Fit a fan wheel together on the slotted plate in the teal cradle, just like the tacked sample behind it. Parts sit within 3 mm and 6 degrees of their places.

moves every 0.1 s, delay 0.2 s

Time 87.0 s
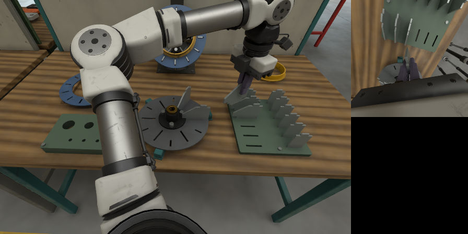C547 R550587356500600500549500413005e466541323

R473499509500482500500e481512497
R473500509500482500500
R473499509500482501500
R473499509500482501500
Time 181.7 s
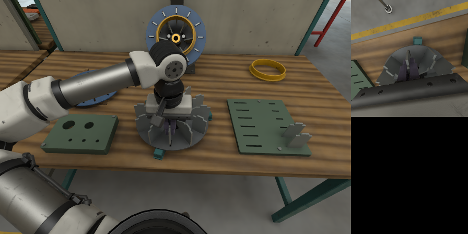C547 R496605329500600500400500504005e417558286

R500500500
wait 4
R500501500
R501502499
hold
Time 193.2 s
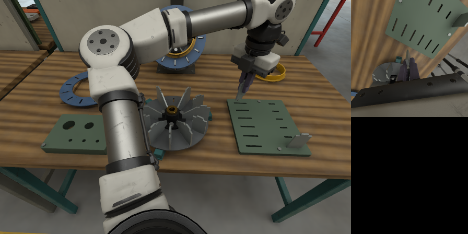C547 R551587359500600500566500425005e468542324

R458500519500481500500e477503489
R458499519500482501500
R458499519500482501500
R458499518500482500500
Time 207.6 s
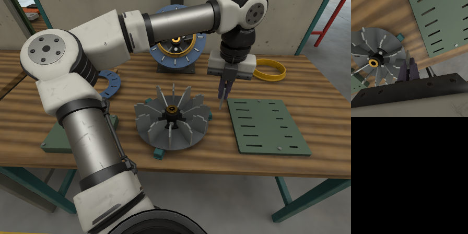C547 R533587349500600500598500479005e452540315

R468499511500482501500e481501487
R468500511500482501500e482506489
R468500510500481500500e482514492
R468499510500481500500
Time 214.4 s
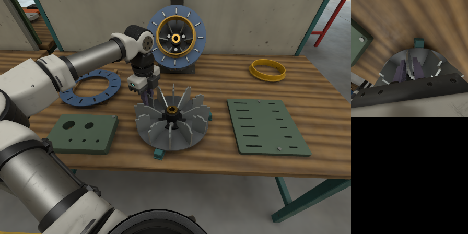C547 R474611369500600500554500584019e424553294

R499468500500501500500
R496471501500507500500
R492478501500514500500
R486486503500517500500
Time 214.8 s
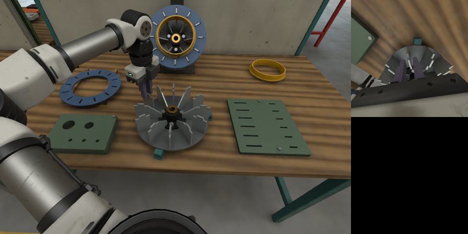C547 R474600369500600500554500584019e425549294

R482492504500518500500
R479497505499519500500
R479499504500519500500
R479500504500518500500
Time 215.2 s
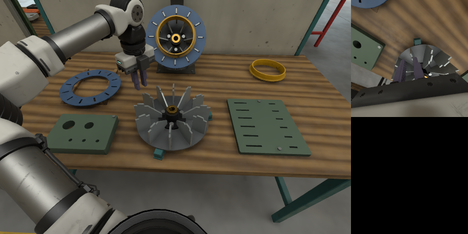C547 R469593370500600500572500569019e424548293

R479500504500518500500
R479501505500518500500
R479501505500518500500
R479500504500519500500
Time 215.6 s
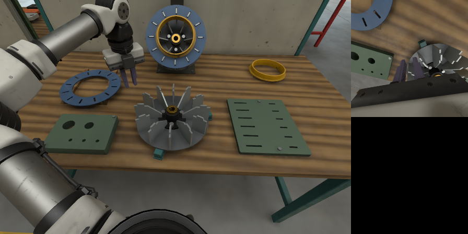C547 R460593372500600500588500547019e423551292

R478500504500519500500
R478500504500518500500
R479500504500518500540
R479500504500519501540
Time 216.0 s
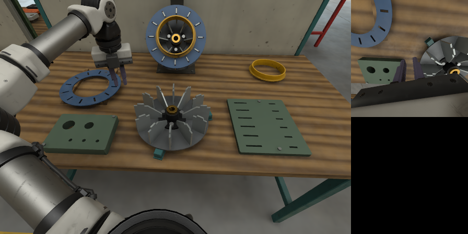C547 R450593374500600500598500521019e421553291

R479500505500519501540
R479500505500518500540
R479501505500518500531
R479501504501518500500
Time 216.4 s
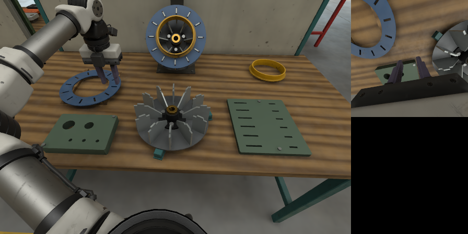C547 R441593376500600500600500494043e421555291

R479501504500519500500
R479501504500519500500
R479503505500518500500
R479504505500518500500
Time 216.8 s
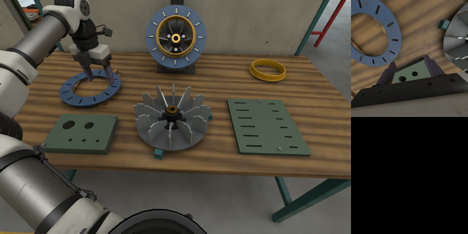C547 R431593378500600500593500463074e420556291

R480505504500519501500
R480506504501519501500
R480508504501518500500
R481510504500518500500
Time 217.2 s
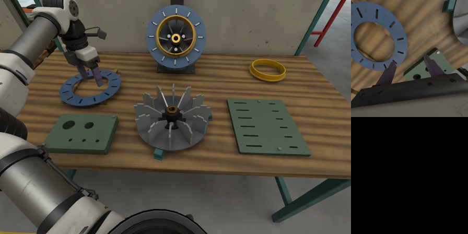C547 R423595380500600499582500442074e421558292

R482511504500518500500
R484513504500519500500
R486515503500519500500
R488517503500518501500
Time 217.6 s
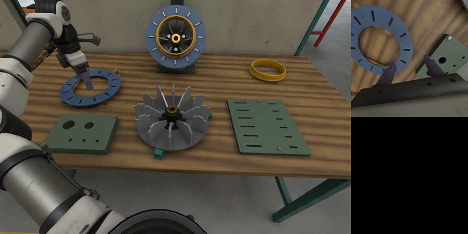C547 R415599381500600500563500422074e421560293

R490519503500518501500
R493520502500519500500
R495521501500518500500
R497520500500513500500
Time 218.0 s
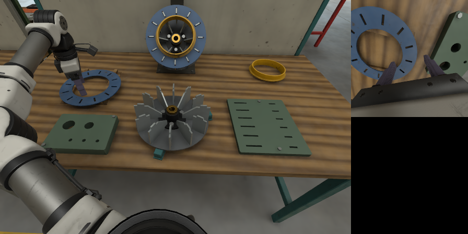C547 R410606383500600500540500408074e421564294

R499519499500508500500
R500512500500504500500
hold
hold
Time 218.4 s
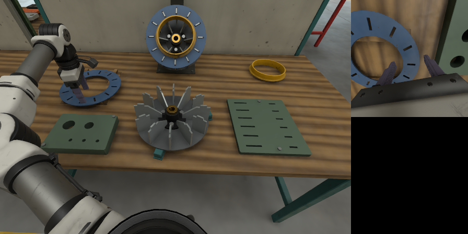C547 R409615383500600500520500402074e420568294

hold
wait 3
R501506498501500500500
R501513496
R501516497
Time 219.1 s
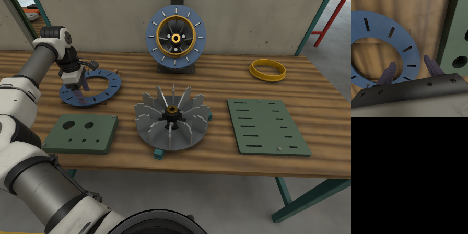C547 R409616383500600500519500402074e420569294

R501513499
R500510500
R499507499
R500504500
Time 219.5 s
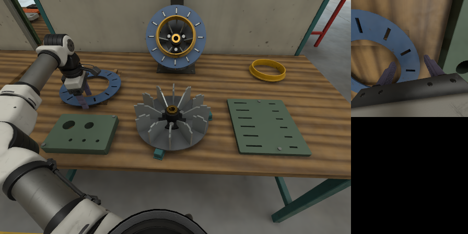C547 R409621382500600501519501402074e418572292

hold
hold
R500500500500500500460
R500500500500500500460
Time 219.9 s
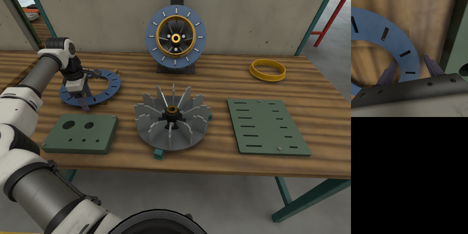C547 R409623382500600500519500402074e418573292

R500500500500500500460
hold
R500500500500500500460
R500500500500500500490
R500500500500500500490
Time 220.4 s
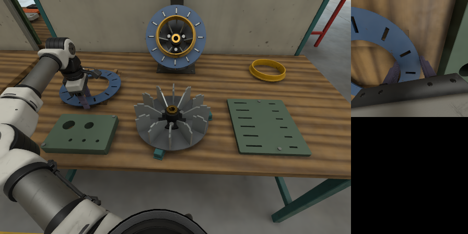C547 R409623382500600501519501402051e418573292

R500500500500500500490
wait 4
R500498499
R500495499
R500492499
R500488500
R500485501
R500483502
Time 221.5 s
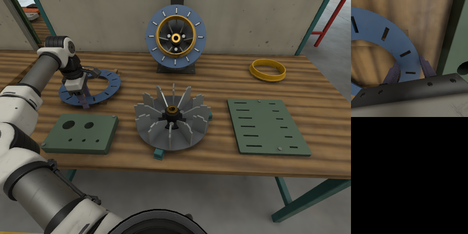C547 R409622381500600498519498402051e419571292

R500484502
R500485501
R500489501
R499494501504500501500
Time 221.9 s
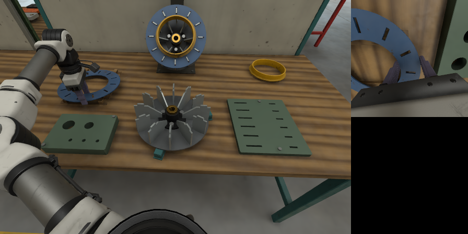C547 R409617381500600498519497402051e419569293

R499496501505500501500
hold
R500497500503500500500
hold
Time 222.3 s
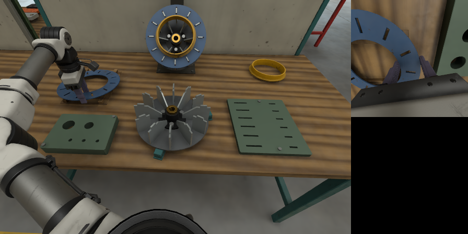C547 R409616381500600500519500402052e419568292

hold
R500498499
R500498497
R499497494
R499497491
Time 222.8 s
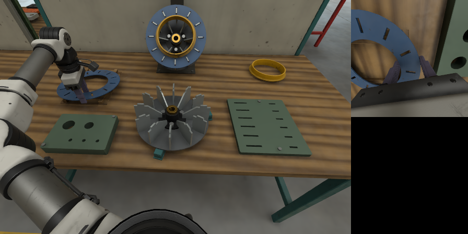C547 R409616381500600501519501402051e418569291

R498497489
R498497487
R497497485e493504488
R497498484
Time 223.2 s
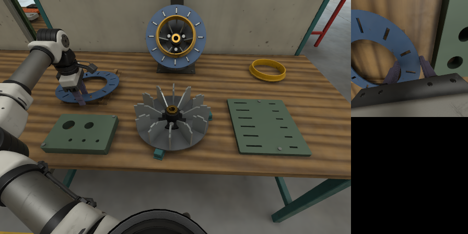C547 R409616378499600502518502402051e416569288

R497498482
R496497481
R496498482
R496498483
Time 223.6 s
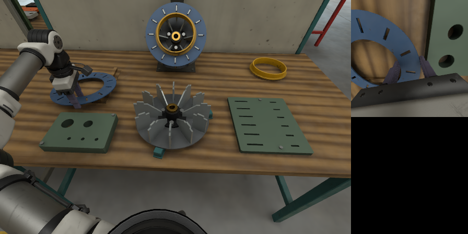C547 R407614371499600502518502402051e413568281

R497498482
R497498483
R498498484
R498498486
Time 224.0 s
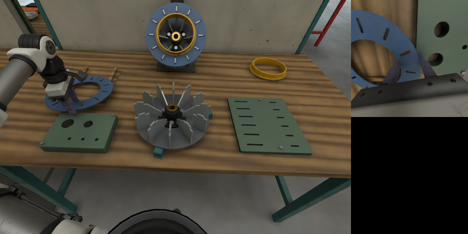C547 R406614364499600502518502402051e410568273

R498497488
R499497490499499499500
R499498493
R499498495
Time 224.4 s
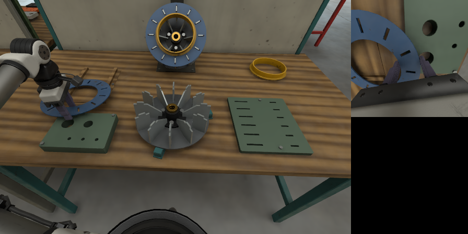C547 R405614358500600502518502402051e408569267

R499499497
R500500499
R500502500500499501500
R500503500501500501500
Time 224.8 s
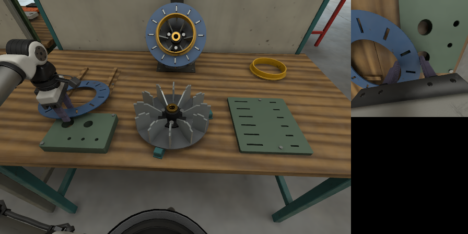C547 R404614356500600502519502402051e408569265

R499504500501500501500
R499503501501500501500
R500502501
R501501500500499500500
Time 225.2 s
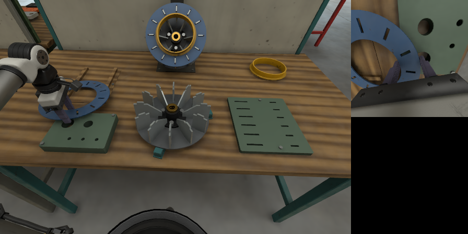C547 R404615356498600505518505402051e407570264

hold
hold
hold
hold
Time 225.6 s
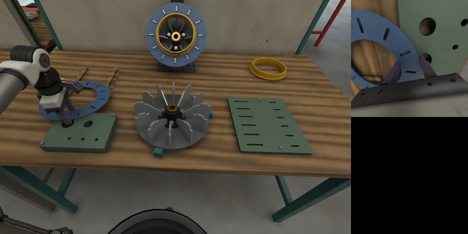C547 R404617356496600506519507402051e407570263

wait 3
R500500500498500500514
R500500500499500500508
hold
hold
R500501500
hold
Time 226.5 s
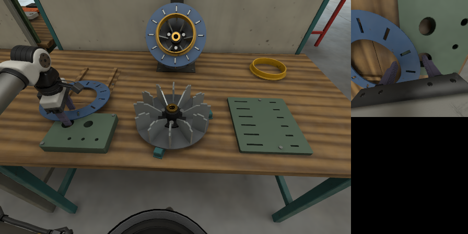C547 R404616356496600506519507402065e407570263

hold
hold
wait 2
R500497500
R500494499
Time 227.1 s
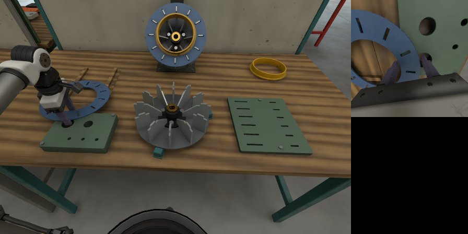C547 R404617356497600505519506402059e407570264

R500490499
R501490500499500500500
R501493501498499500500
R502497502498498499500
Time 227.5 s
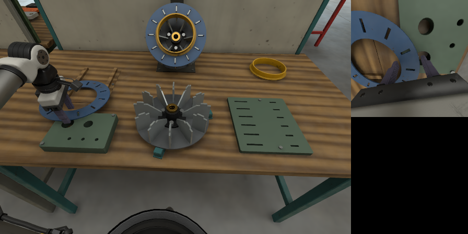C547 R404614356496600505519506402059e407569263

R502499502496496499500
R504498501494495499500
R506497502492494499500e505490517
R507496502491492498500e507484519
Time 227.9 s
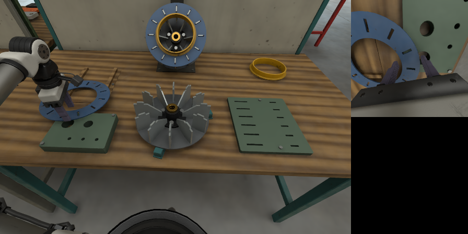C547 R405612357497600500523501403059e408567266

R507496503490491497500e510480523
R507497504489490497500e512482525
R508497505488490497500e514483528
R509498505488490496500e516487529
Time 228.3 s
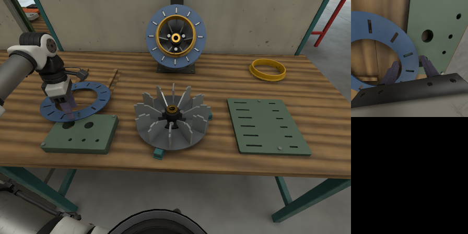C547 R408612358502599486534486407059e411563275

R508499505488489495500e517491529
R507499505488489494500e517495529
R506499506489489494500e517498529
R506501506490490495500e517502528
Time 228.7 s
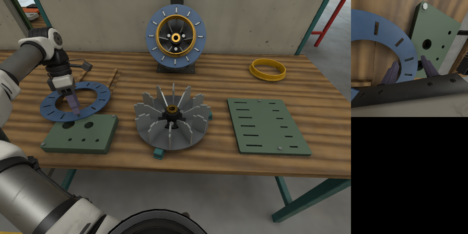C547 R411612360512595470546468417059e418557287

R506502506491491495500e517505526
R505502505492491495500
R504503504493493495500e518504523
R503503504494494496500e521497522
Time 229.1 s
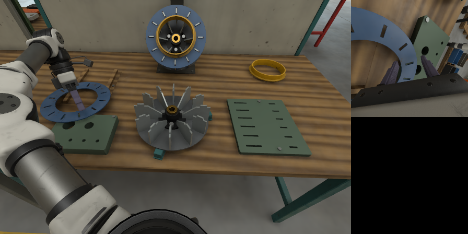C547 R414612362525588459554453431059e425558299

R502500504496496498500e518494518
R500499502498497498500e512496512
hold
hold
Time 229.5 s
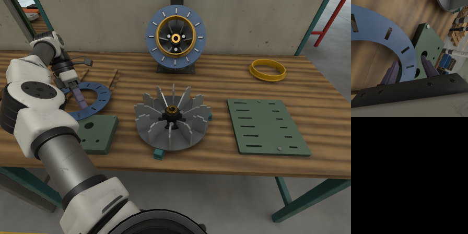C547 R415613364533583455557445439059e433559308

hold
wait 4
R501501500
R502503499
R503506497
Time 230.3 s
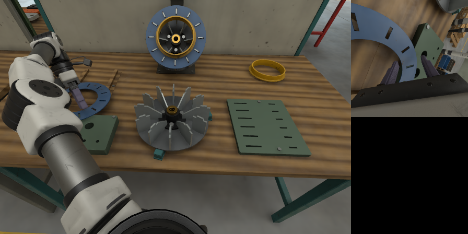C547 R415613364534583455557444440059e434559309

R503508495501500501492
R503510495
R504509495
R504510495e493502492
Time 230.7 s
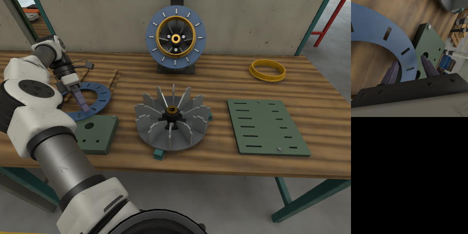C547 R416617362533583456557445439051e431556306

R504509495
R503507496
R502503498
R501502499
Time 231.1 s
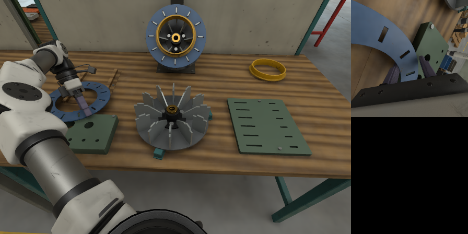C547 R418619360533583456557445439051e429556303

hold
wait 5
R500500500500501500460
R500500500500501500460
R500500500500500500460
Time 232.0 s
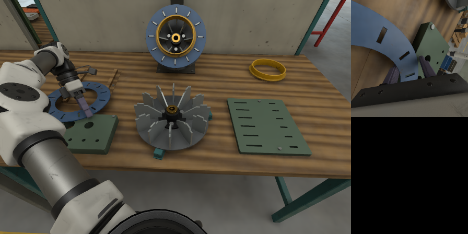C547 R418620360533583456557445439051e429555302

hold
hold
R500499500500500500490
R500499500500500500490
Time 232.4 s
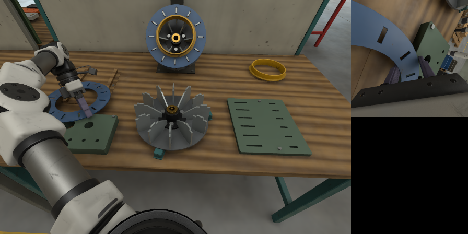C547 R418620360533583455557445439046e429556302

R500499500501500501490
hold
hold
hold
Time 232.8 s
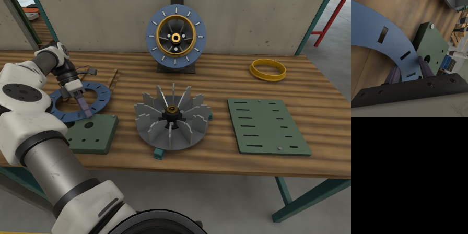C547 R418620360534582455556444439046e429556303

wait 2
R500499501
R500497501
R500495501503500501500
R499493501
R499491502504500502500
R499490503505499502500
R499490502506499502500
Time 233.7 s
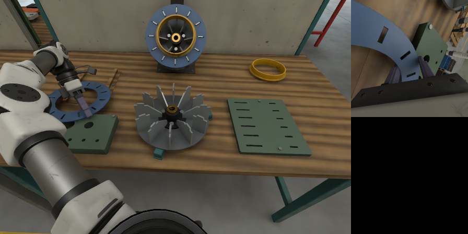C547 R419619360535582455555443439046e429556302

R498488502506500503500
R498488502506500503500
R499490502506500503500
R499493502
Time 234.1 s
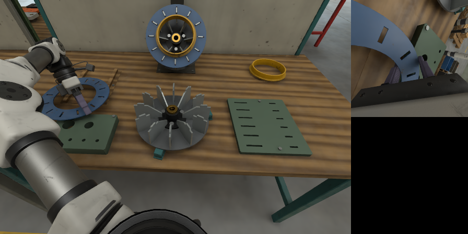C547 R419616360534584459556446437046e428553300

R499494502504500503500
hold
hold
R499497501
